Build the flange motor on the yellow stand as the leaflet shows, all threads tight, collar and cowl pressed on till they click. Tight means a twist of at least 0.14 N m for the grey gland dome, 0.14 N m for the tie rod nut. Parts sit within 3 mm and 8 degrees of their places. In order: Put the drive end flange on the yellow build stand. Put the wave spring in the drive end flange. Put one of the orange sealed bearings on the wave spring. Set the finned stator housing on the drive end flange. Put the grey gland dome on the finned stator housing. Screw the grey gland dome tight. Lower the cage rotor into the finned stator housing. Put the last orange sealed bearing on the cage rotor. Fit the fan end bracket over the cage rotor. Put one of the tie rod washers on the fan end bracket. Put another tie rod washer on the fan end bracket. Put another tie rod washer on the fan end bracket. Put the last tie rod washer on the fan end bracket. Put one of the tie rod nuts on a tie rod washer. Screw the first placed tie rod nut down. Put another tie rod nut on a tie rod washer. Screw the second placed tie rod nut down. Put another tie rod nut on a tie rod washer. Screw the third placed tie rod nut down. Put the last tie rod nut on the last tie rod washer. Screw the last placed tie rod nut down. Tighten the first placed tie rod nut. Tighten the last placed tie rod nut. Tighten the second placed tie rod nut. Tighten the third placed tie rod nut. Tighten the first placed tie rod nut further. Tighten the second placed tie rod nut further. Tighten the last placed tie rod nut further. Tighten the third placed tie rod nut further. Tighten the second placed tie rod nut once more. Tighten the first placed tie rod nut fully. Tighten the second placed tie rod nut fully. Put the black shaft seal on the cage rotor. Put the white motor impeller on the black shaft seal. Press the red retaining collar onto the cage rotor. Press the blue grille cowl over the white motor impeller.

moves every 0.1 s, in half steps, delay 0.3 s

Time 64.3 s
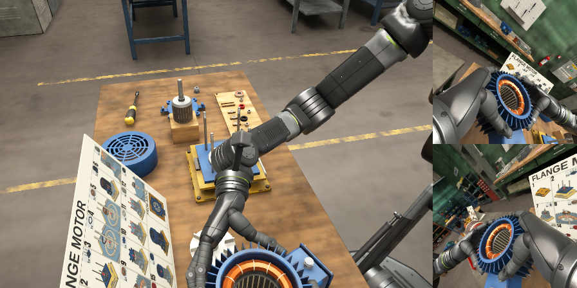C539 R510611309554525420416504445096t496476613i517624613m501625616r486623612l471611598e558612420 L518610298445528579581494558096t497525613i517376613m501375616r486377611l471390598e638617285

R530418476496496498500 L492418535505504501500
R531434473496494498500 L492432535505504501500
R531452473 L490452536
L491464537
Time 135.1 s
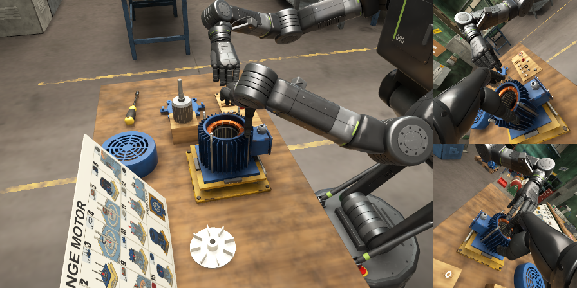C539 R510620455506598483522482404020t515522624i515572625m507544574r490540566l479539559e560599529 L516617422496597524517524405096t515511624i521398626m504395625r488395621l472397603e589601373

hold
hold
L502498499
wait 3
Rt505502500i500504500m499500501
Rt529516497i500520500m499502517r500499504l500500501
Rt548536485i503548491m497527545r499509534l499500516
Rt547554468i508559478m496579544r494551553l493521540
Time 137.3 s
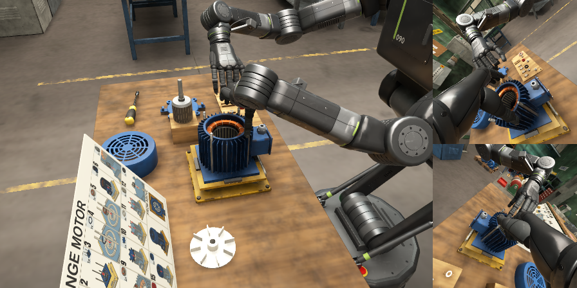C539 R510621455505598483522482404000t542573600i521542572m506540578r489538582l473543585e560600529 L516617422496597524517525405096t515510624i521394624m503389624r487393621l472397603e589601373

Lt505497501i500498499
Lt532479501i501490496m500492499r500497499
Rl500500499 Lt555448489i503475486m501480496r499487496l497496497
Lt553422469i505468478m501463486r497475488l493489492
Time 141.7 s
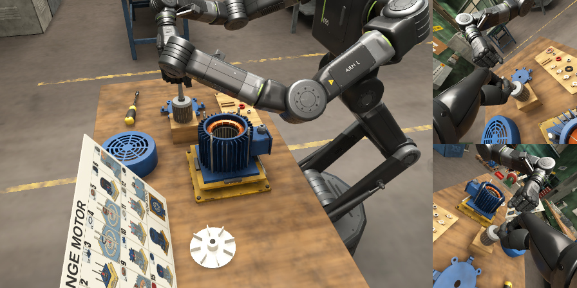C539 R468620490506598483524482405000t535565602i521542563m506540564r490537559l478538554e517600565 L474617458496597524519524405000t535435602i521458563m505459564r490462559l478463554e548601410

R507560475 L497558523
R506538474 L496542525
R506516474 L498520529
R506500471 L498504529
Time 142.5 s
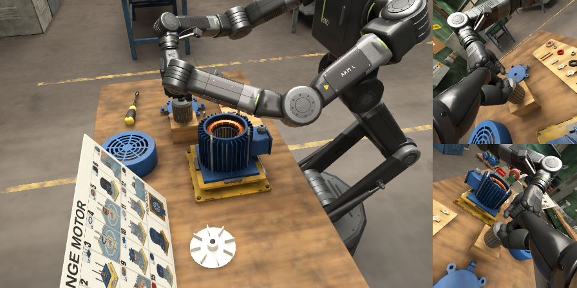C539 R469636481506598483524482405000t535565602i521542563m506540564r490537559l478538554e520606559 L473633467496597524519524405000t535435602i521458563m505459564r490462559l478463554e549608417

R510492469 L500490528
Lm500499502
hold
Ri501502504 Lm500499503
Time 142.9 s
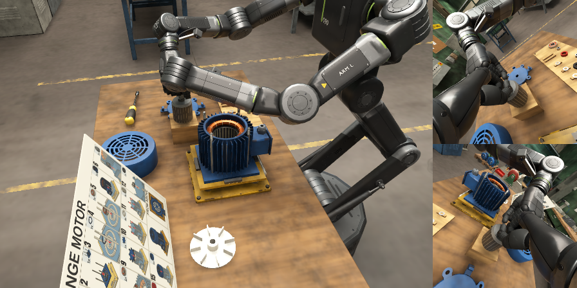C539 R469636480506598482523481405000t535565602i520541562m506539562r490537559l478538554e520606558 L472633468496597525520525405000t535435602i520459562m505461562r490462559l478463554e548607418

Rm500502503 Li501499502
Lm500499504
Ri501503505 Li501499503m500498504
Rm499502504
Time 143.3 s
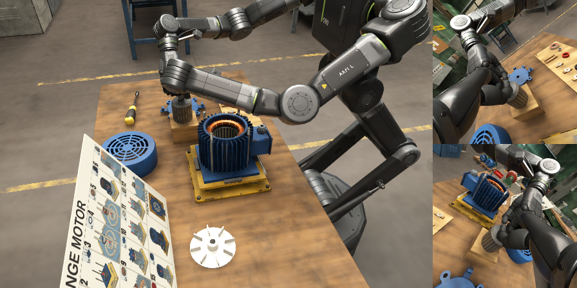C539 R469636479507598480523479405000t535565602i520541561m506539562r490537559l478538554e520607558 L472633468496596527521527406000t535435602i520459561m506462561r490462559l478463554e549608418

Li501498503m500497505
Rm499503504 Li501498503
R510490473506498503500m500503504 Li501498504
Li501498504m499496505
Ri502503505 Lm499496505
Rm500502505 Li501497504
Li501497505m500497506
Ri501504506
Rm499503505
hold
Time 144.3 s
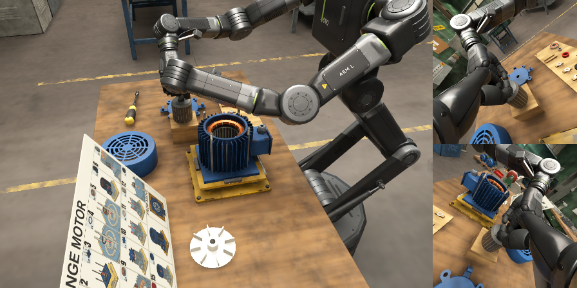C539 R469636479506598480523479405000t535565602i520541562m506540563r490537559l478538554e520607558 L472633468495596527521527406000t535435602i520458562m505460563r490462559l478463554e549608418

Ri502504507
R512490472 Lm499496506
Li502497506
Ri501505507m499503505
hold
Li501496505
Ri501505507m499503504
hold
Ri501504508
hold
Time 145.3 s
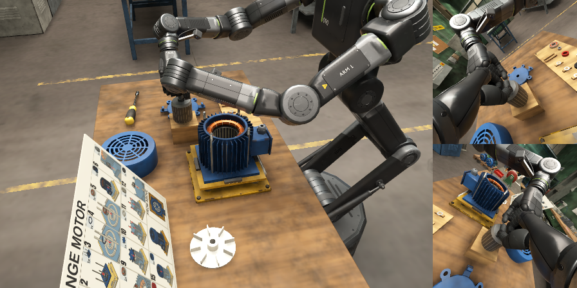C539 R469636480506598480523480405000t535565602i520541563m505541564r490537559l478538554e520607558 L472633467495596526520526406000t535435602i521458563m506460564r490462559l478463554e549608418

Rm499503503
Lm499497504
R514478471i502505507 L502478531
R514462471i502506507m500502503 L503466533
R515448470 L502450531m498497504
R517438469m499501503 L505440532i501497506
R517430469 L507432533
R514420471 L506422534
R514406471 L502408536i502496506
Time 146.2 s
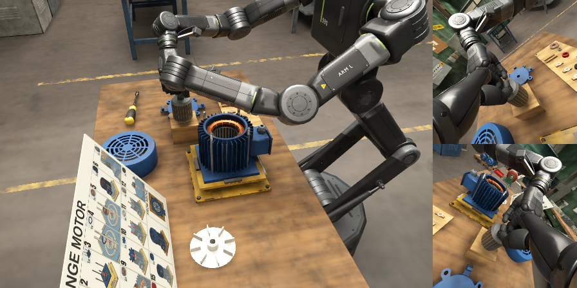C539 R468634480506598481523480405000t535565602i521542563m506541564r490537559l478538554e519606559 L471630467495597525521526406000t535435602i520458563m506459564r490462559l478463554e548607417

R516398472 L502400536
R519390473e476438479 L504392535
R520390475m499501502 L506392534m499498504
R519388473i501505508 L505392532
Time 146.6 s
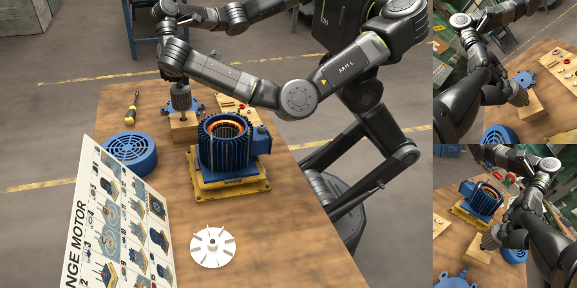C539 R469622480506598481523480405000t535565602i521542563m506541565r490537559l478538554e517601559 L471619467495597525521526406000t535435602i520458563m505459564r490462559l478463554e546602416

R516388472 L502394531
R516388472 L501396530
R518396471 L502404531e472424523
R516412472m499501503 L502418531
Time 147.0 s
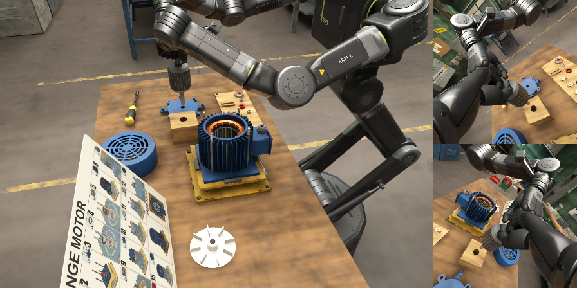C539 R469601480507598481522480405000t535565602i521542563m506540564r490537559l478538554e513589558 L471598468495596526520526406000t535435602i520458563m505459565r490462559l478463554e541591417

R516432472 L504436530
R517458474 L506460531
Li502495506
Ri501505506 Lm500499503
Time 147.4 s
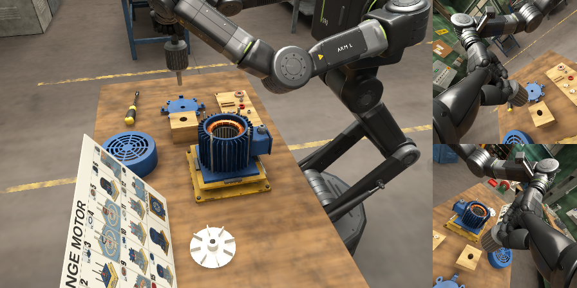C539 R469587480507598481522480405000t535565602i521542564m506540563r490537559l478538554e511582556 L471584468495596526520527406000t535435602i520459563m505459565r490462559l478463554e539582417

Rm499503505 Lm500499502
hold
Ri501504505
Rm499504505
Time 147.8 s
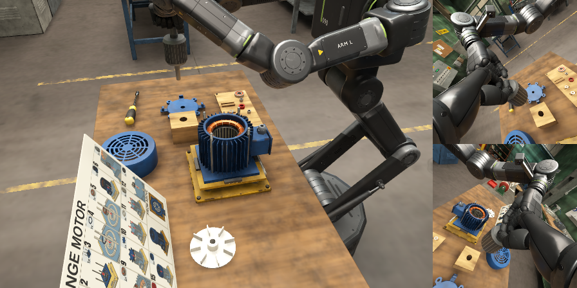C539 R469583480507598481522480405000t535565602i521543565m505539562r490537559l478538554e511579555 L471581468495596526520527406000t535435602i521458563m506460565r490462559l478463554e539580418

Li501495507
Ri501503505 Lm498499501
Rm500504506 B498505500
Ri501503504 B493514500
Rm500504507 Li500495508 B487526500
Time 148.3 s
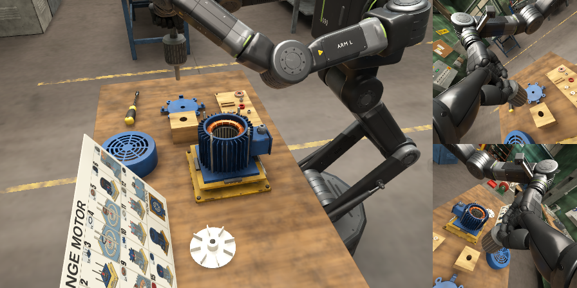C539 R469583480507598480522479405000t535565602i521543565m505539562r490537559l478538554e511580555 L471581468495596526520527406000t535435602i521458563m506460565r490462559l478463554e539580417

Ri501503504 B481538500
B476548500
Ri501502504m499505507 Lm500498503 B473555499
Rm499505507 B471559499
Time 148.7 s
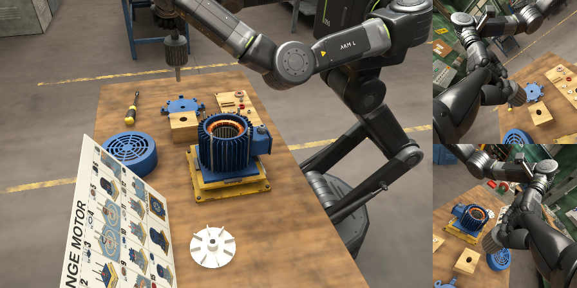C539 R472584475507598480522479405000t535565602i521543564m506540562r490537559l478538554e517580547 L475581463496597526521526406000t535435602i521458563m505460563r490462559l478463554e545581409

B471559499
Ri501502503m499504507 L499486535 B471557500
Lm501497504 B474552500
Rm499504507 Lm501497505 B478545500
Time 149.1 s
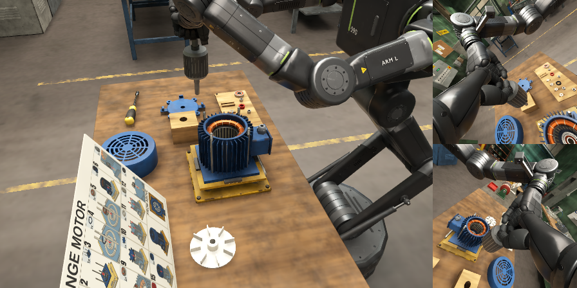C539 R487583457507598481522480404000t535565602i521542565m506540563r490537559l478538554e529579532 L489581444495596526520527406000t535435602i520458564m505460562r490462559l478463554e557581394

Li501496506 B483536500
B488524500
Ri500502503 Lm499497506 B494511500
Li502496504
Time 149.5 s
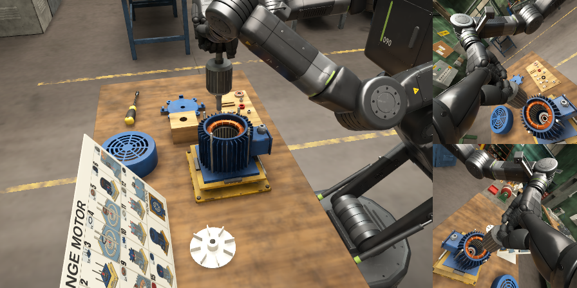C539 R502583437507598481521480404000t535565602i521542564m506540564r490537559l478538554e544579512 L504581425495596526520527406000t535435602i520457565m506460562r490462559l478463554e571581375

hold
Ri501502503 Li502497504
Lm499496506
hold
